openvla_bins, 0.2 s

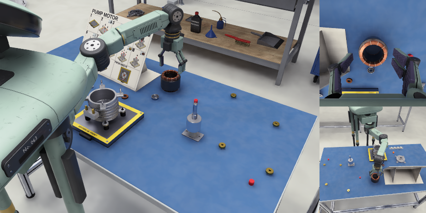R 53 -179 1368, 1 79 61, 82 34 -46, 95. Base. Camera 796, 0 -79 -61

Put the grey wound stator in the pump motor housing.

128 128 128 128 128 128 202 128 128 128
